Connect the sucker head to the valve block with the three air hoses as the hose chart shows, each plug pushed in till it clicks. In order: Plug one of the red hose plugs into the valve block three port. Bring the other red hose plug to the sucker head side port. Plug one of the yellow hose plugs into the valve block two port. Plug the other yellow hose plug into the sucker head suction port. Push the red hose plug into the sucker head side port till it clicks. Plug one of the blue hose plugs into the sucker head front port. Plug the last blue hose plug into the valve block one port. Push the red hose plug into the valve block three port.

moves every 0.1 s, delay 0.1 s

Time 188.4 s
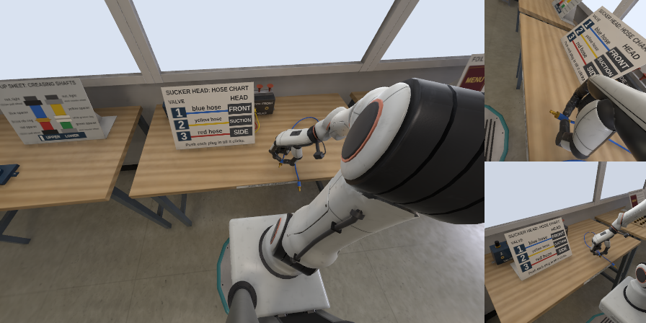C556 R547653355499600491418504556000t524551654i526578656m509564589r485560580l469559573e540528271

R490493514502518498500
R491494514501518499500
R491495515501519499500
R492495515501519499500
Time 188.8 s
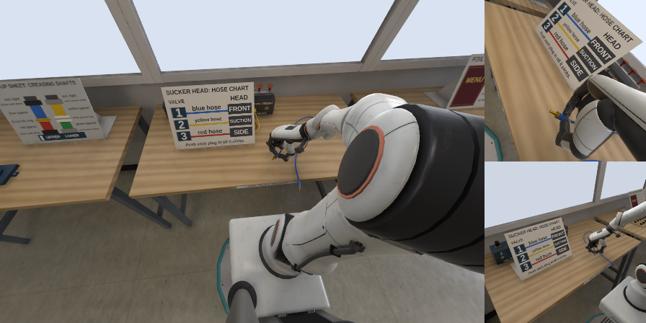C556 R542650362499600492437506577000t524551654i526578656m509564589r485560580l469559573e537528264

R493496514501518499500
R495497513501517499500
R495498513500517499500
R496498512500516499500
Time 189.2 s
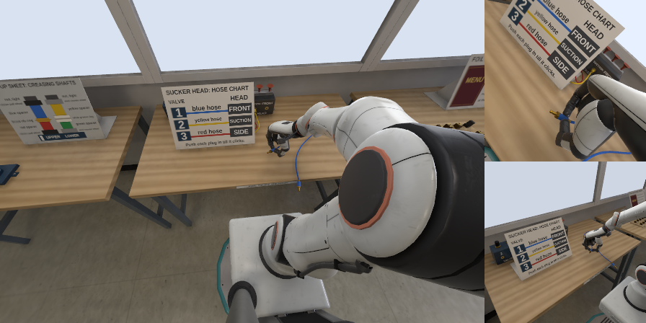C556 R539649368499600492460507591000t524551654i526578656m509564589r485560580l469559573e536528260

R497497511500515499500
R498498510500514499500
R497498510500513499500
R498499509499512500500
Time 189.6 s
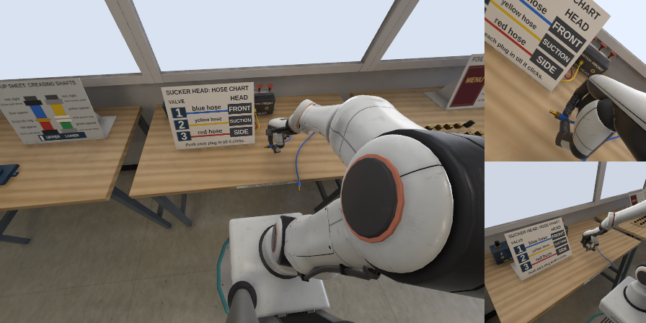C556 R538648373497600491482509598000t524551654i526578656m509564589r485560580l469559573e537528260

R499499508499512500500
R499500508499512500500
R499499509499512500500
R499499509499512500500
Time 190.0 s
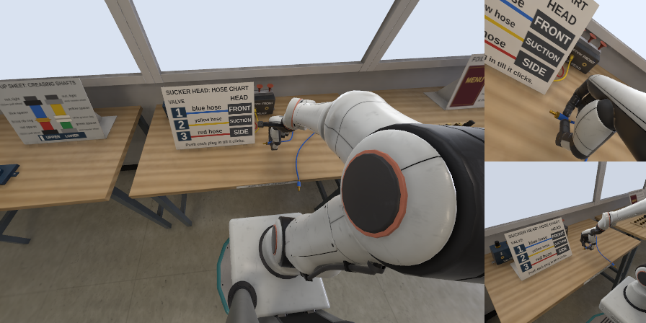C556 R537648377495599490500510599000t524551654i526578656m509564589r485560580l469559573e537528262

R500500509499513500500
R500500509498514500500
R500500510498515500500
R500500512498516500500
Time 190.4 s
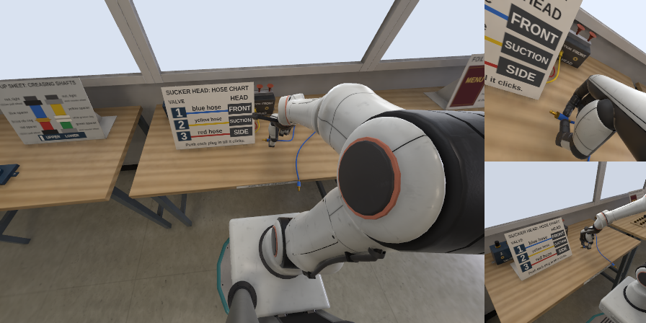C556 R536648381492599488520513597000t524551654i526578656m509564589r485560580l469559573e538528266

R501501514498517501500
R502501515498518502500
R502502514497518502500
R502502514497518502500
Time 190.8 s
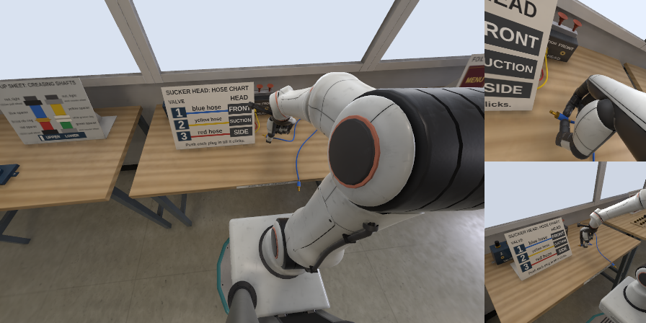C556 R536649386487598488544517588000t524551654i526578656m509564589r485560580l469559573e537528273

R502502516497518502500
R503502517497518502500
R503503517497518502500
R504504518497517503500
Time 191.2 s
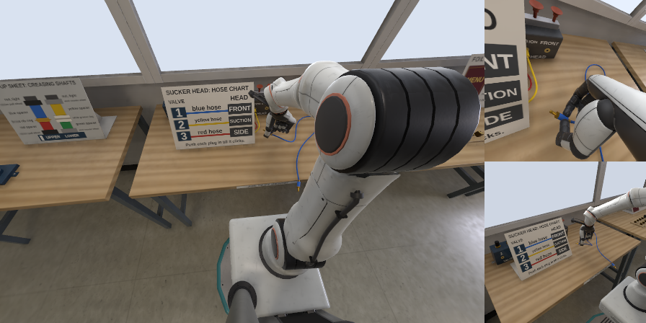C556 R537650393480597487565523572000t524551654i526578656m509564589r485560580l469559573e537530284

R504504519497517504500
R504504521497518504500
R504504522498517504500
R505506524498517504500
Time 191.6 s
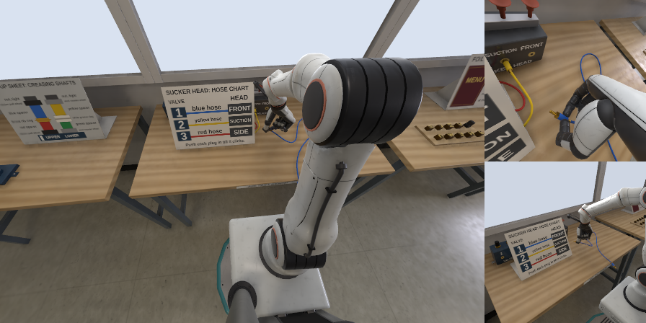C556 R538652402471595489581530551000t524551654i526578656m509564589r485560580l469559573e536533296

R505507526498517505500
R504508530499517505500
R504508535499517505500
R503508540499515505500
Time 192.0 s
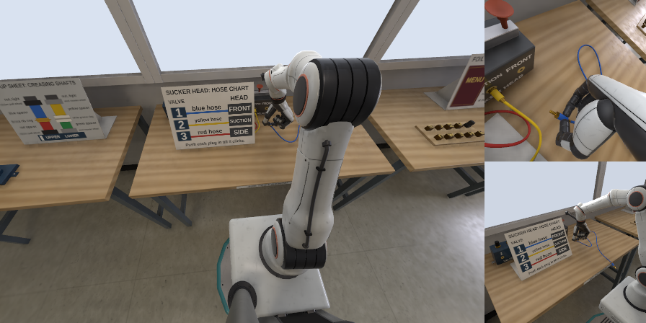C556 R539655414462592495589538527000t524551654i526578656m509564589r485560580l469559573e537539309

R501508543500512504500
R499506539501508502500
R499503532501505500500
R499501522501503500500
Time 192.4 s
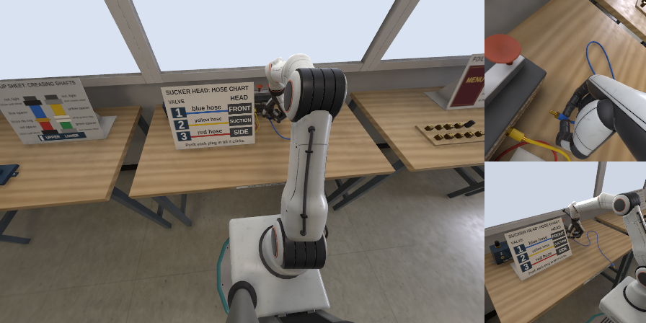C556 R539659432457590501590543510000t524551654i526578656m509564589r485560580l469559573e537551326

R499501514502502500500
R499500506
R500499501501500500500
hold
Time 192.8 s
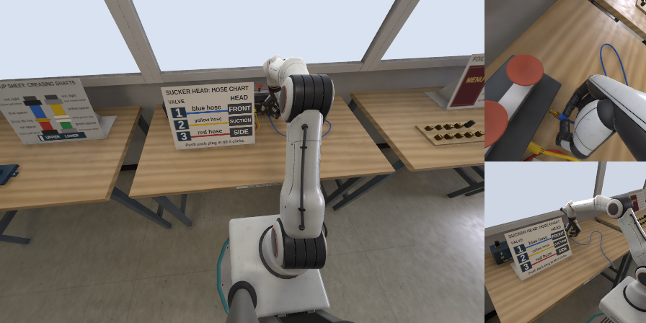C556 R539660440457590503590543507000t524551654i526578656m509564589r485560580l469559573e537556331

hold
hold
Rt504516492i503485492r500501499
hold
R500498499
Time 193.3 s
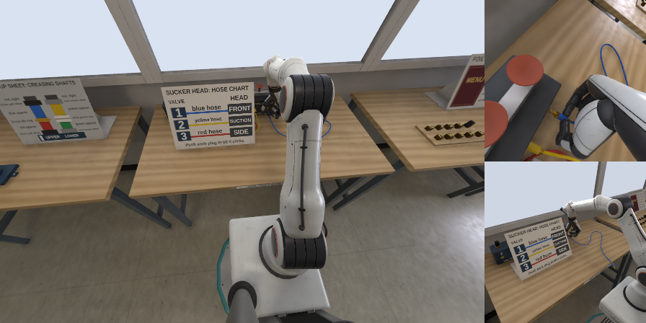C556 R539659440457590504590543507000t525551654i527578656m509564589r486560580l469559572e537556331

hold
hold
hold
R502499501496501500500
R503498503492501500500
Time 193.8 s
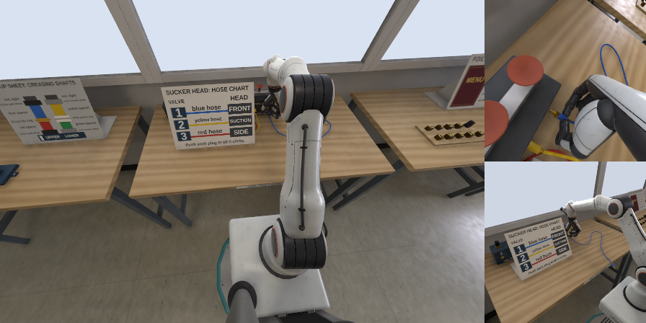C556 R539659440457590504590543507000t525551654i527578656m509564589r486561580l469559572e537556331

R502499504
R501500503498500501500
R500499502
R500499503
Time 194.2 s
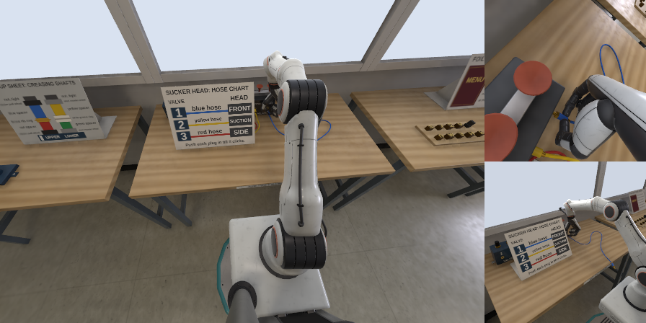C556 R539659441457590497590543503000t525551654i527578656m509564589r486561580l469559572e537562336

R500499504
R500499505
R499498504501501500500
R499498504501503500500
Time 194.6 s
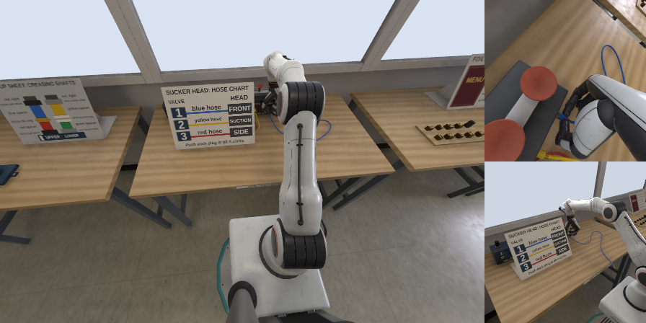C556 R539659443457590497590543503000t525551654i527578656m509564589r486561580l469559572e537564337

R499498503
hold
hold
hold
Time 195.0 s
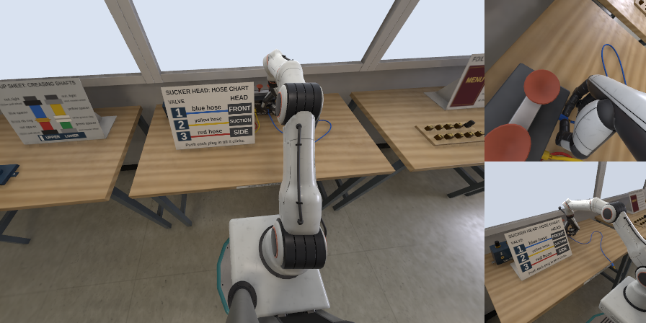C556 R539659444457590499590543501000t524552654i527578656m509564589r486561580l469559572e537565338

R500498503502501500500
R499498506503502500500
R498498508503503500500
R498498509503503500500
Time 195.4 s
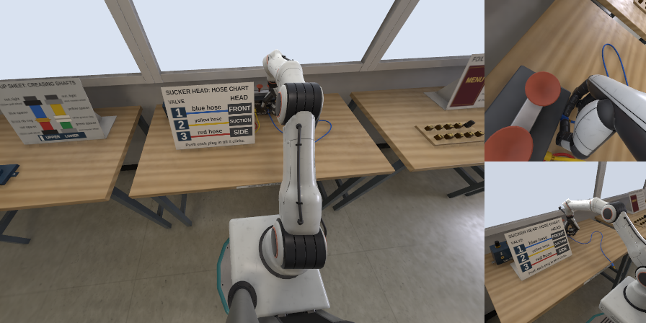C556 R539659446457590502590543500000t524552653i527579657m509564589r486561580l469559572e537565338

R498497511
R498498511502500500500
hold
R499498505t505515493i502484491
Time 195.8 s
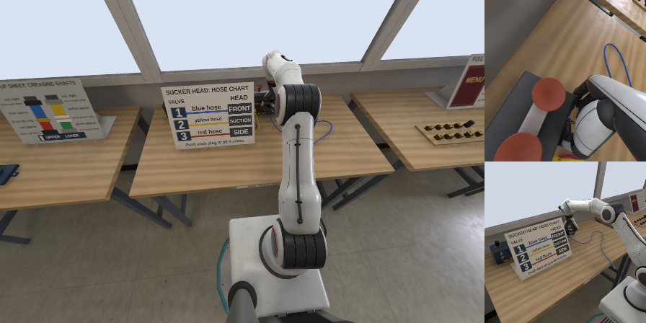C556 R538659449457590505590544499000t521552653i527579657m509564589r486561580l469559572e536567339

hold
hold
hold
R499499500
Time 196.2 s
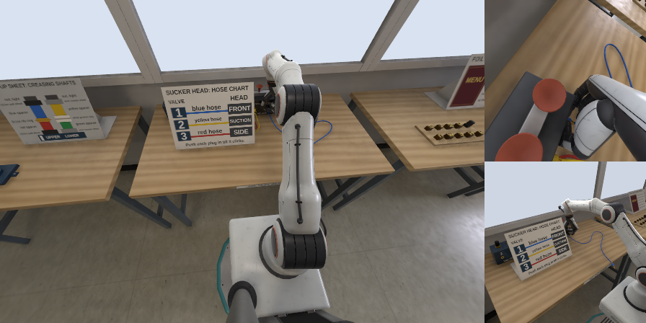C556 R538659449457590506590544499000t520552653i526579657m509564589r486561580l469559572e536567339

R500499496500498500500
R500499494500497500500
R501499493
R501500493500499500500
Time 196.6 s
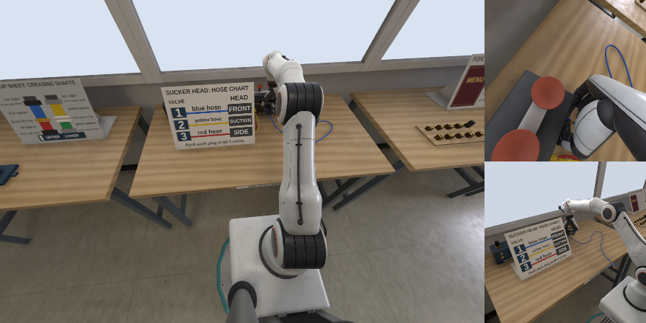C556 R539659448456590505590544501000t523552654i526578657m509564589r486561580l469559572e537565337

hold
hold
hold
R500500498t500508497i501492496
R500500499t499500500i500499500
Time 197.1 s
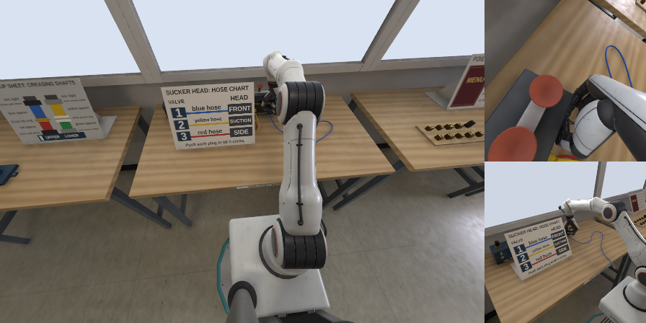C556 R539659447456590505590543502000t525551654i526578657m509564589r486561580l469559572e537564337

R500500499t500499500i500501500
R500500498t501498500i500502500
R501498497t501498500i500502500
R503494497501501499500t500497500i500503500
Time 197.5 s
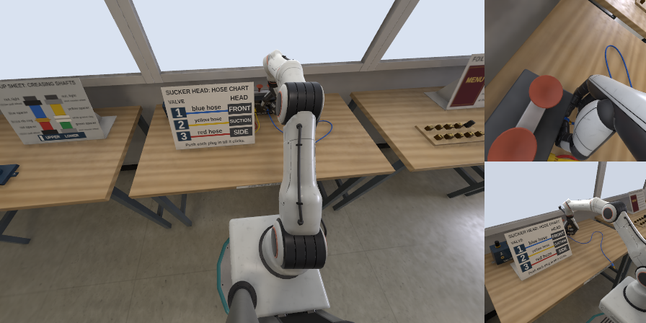C556 R539659447456590505590544502001t525549654i526580657m509564589r486561580l469559572e537564337

R505490495502501500500t500492500i499510499m500498506r500500504l500500503
R506487491502500501500t500492500i499511499m500499508r500498505l500499505
R508486485502499502500t500496500m500500508r500497510l501496506
R508486480501497504500i499503500m500500508l501497507
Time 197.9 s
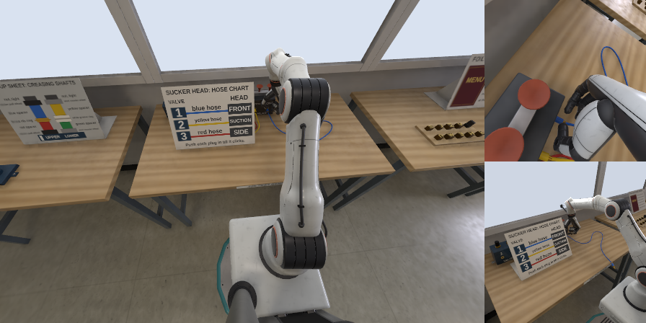C556 R541655445456590507590544503014t525541654i525591656m509563596r486559584l469558576e538560334

R507486477500496506500m500499507r500501505l500500504
R507488477499495507500m500499505r500500503l500501504
R505490480498495506500r500500503
R504493485498496504500m500500502r500499502
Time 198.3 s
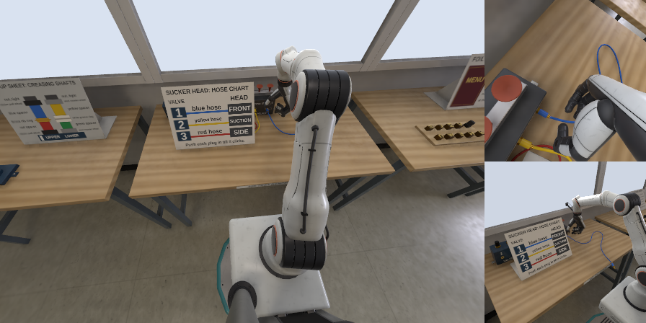C556 R543649436448585504585552508014t524542654i524592656m509562604r486558592l469556583e541551326

R502495491499498503500r500499501l501499501
R501498496499499501500
hold
hold
